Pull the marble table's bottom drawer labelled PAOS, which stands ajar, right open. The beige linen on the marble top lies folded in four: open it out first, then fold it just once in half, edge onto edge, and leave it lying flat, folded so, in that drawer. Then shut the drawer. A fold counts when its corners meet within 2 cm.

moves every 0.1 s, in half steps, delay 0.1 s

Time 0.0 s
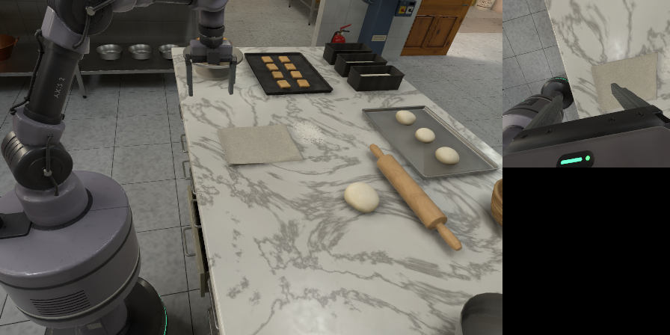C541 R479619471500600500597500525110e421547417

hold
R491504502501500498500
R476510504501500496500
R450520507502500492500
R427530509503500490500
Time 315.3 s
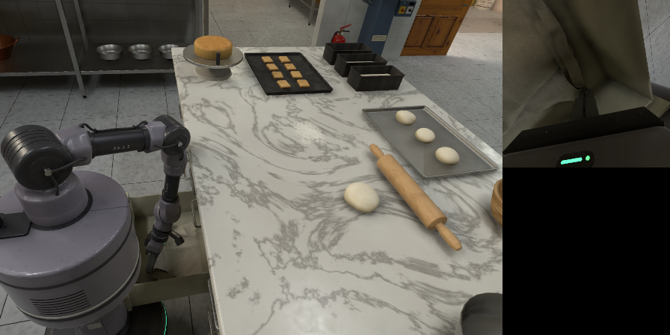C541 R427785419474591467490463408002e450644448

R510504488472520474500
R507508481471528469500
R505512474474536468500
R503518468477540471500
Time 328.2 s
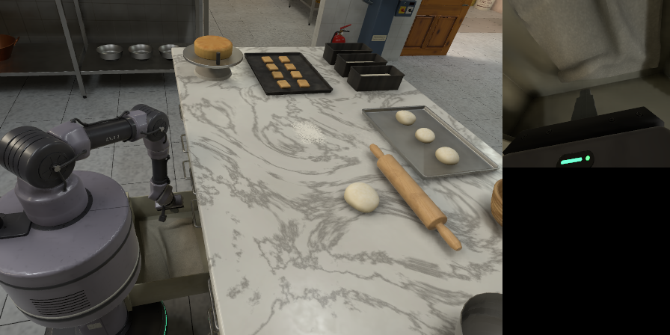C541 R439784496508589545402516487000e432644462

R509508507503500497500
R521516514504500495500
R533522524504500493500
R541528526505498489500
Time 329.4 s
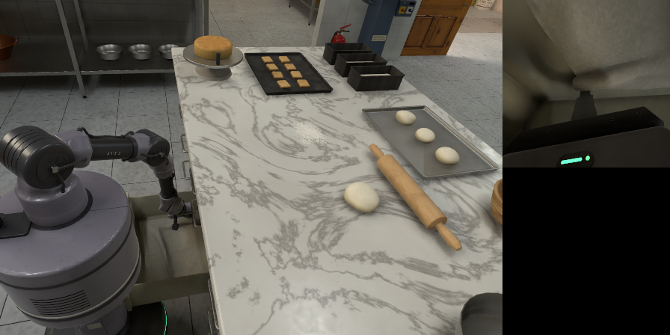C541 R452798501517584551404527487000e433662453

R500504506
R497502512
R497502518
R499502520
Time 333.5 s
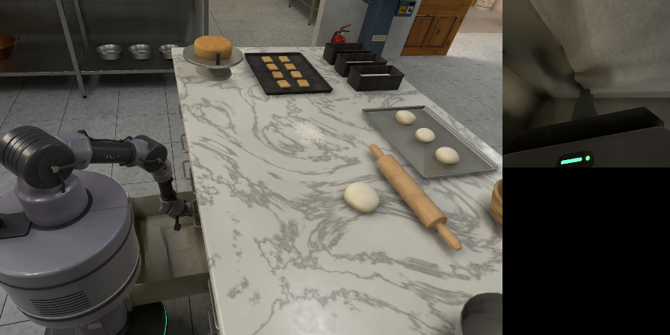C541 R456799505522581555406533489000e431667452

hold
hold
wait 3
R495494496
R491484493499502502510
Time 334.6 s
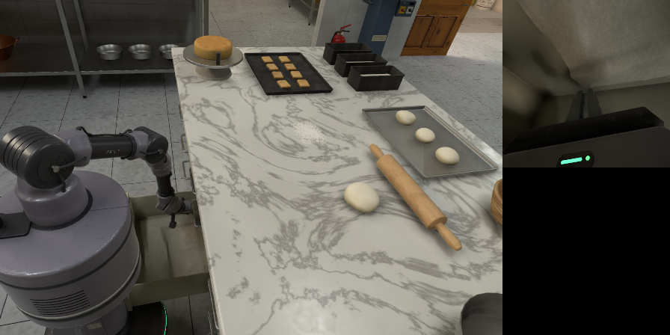C541 R453794503522581554403526500004e431661455

R475476477510540530500
R477478479509538527503
R483482485507530521500
R489490489505518514500
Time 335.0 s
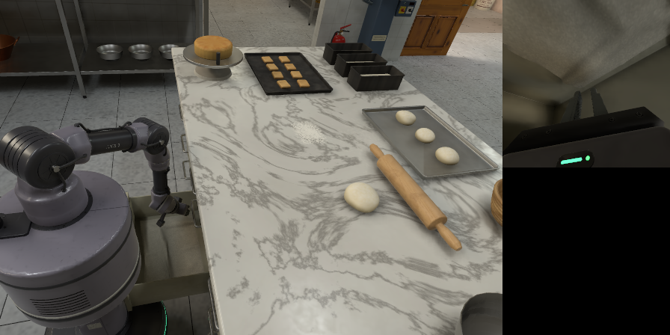C541 R447788498521581554404505529022e432654458

R495496496502508507500
hold
R500500500
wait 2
R509512507500502500500
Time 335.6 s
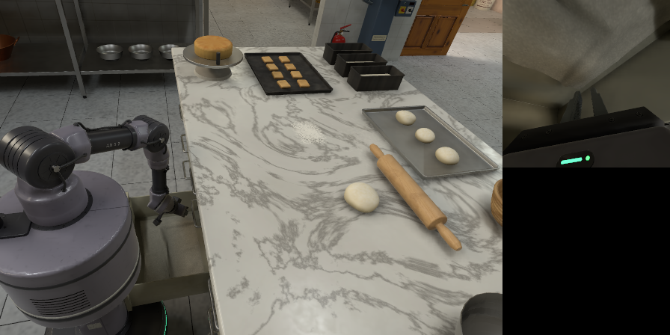C541 R446787498520582554406500535022e432652459

R519526516
R527536524500504500500
R530542525500504500500
R524538519500504500500
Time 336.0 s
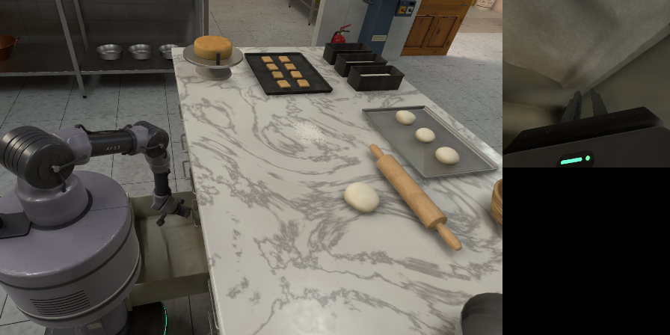C541 R450792501521582554407500536022e431658457

R516528511
R509520507
R507514504
hold
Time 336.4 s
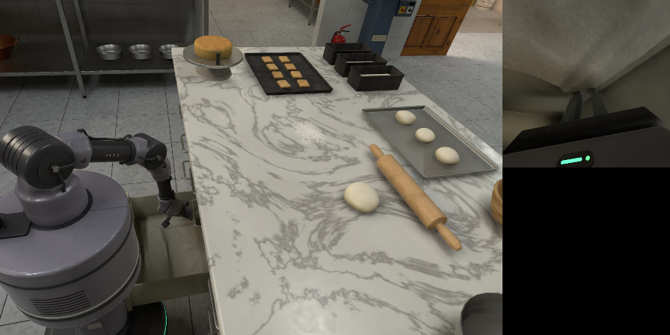C541 R454799504522582553407500538022e430666453

R500508500500500500493
hold
hold
R500508500500500500504
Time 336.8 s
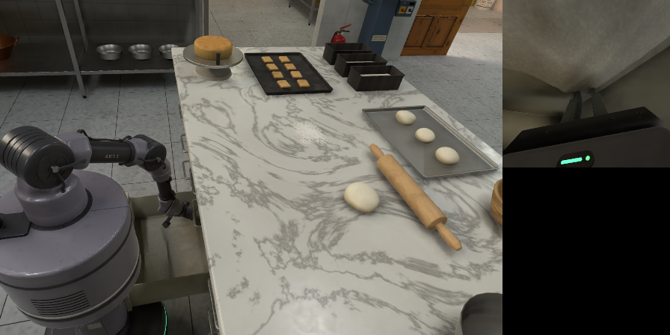C541 R454799504522581554407500538022e430666452

hold
R498508499499500502500
R498508499499500502495
hold
R498508499499500502494
hold
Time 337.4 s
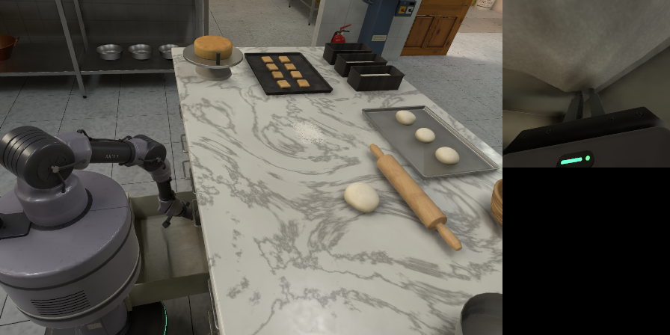C541 R455799504523581554408500538016e430666452

hold
hold
R498508499499500502497
hold
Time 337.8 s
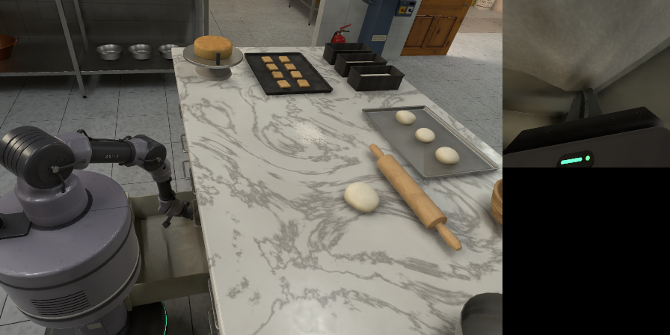C541 R455799505522581554408500538010e430666452

hold
hold
R496508499500498500495
hold
R496508499498500501500
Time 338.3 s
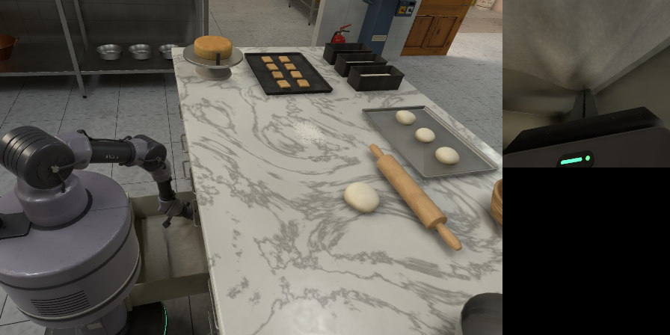C541 R455799505522581554407500538002e430667452

hold
hold
hold
R495502495
R493492490
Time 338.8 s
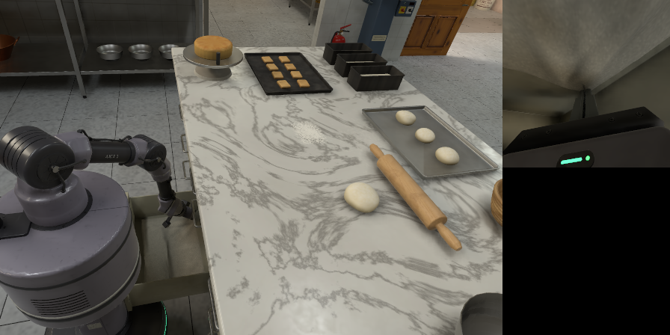C541 R455799505522581554408500538002e430666453

R491480487498500501500
R488470484496500501500
R485468479495500503500
R483468470493500504500
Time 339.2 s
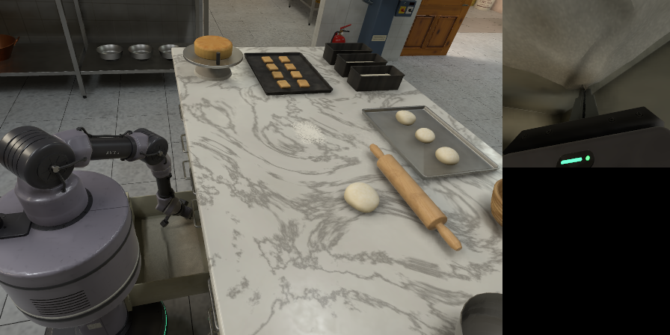C541 R453795502522582552407500538002e431660455

R481470464488500505500
R480470461486500505500
R479474463488500505500
R484480469490500506500
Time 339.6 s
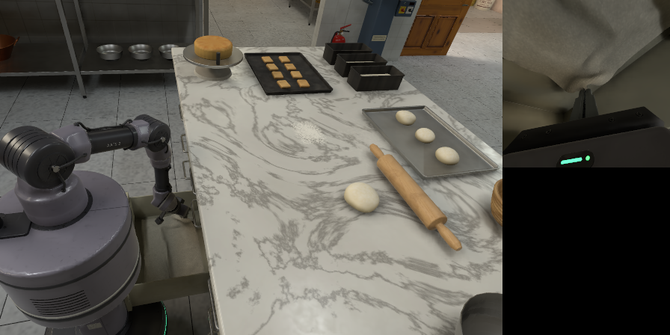C541 R449788494519586546407500538002e433650459

R489488478493500504500
hold
R499498498
hold
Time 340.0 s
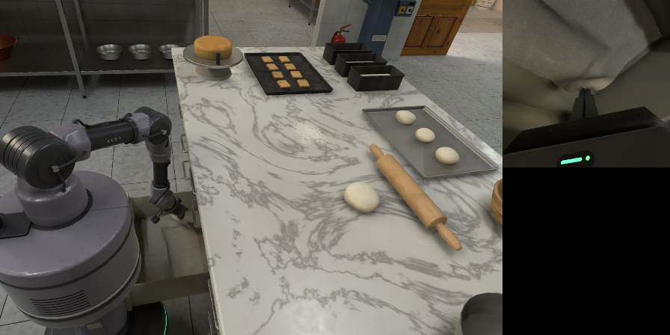C541 R446785489517589542407500538002e434645460

R500500500
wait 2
R507508510504500499500
R517518521509500496500
R525528528514500494500
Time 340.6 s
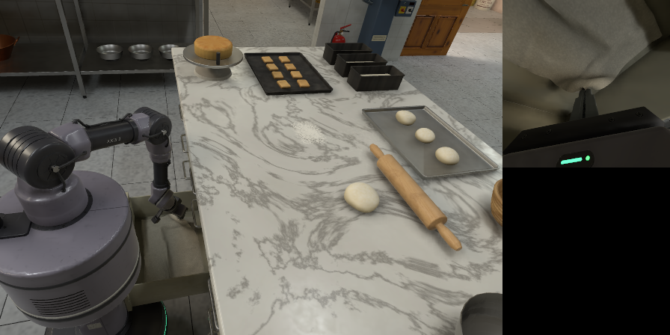C541 R447786490517589543407500538002e434646460

R528532533517500492500
R527532530514500494500
R523532523509500496500
R519532516505500497500
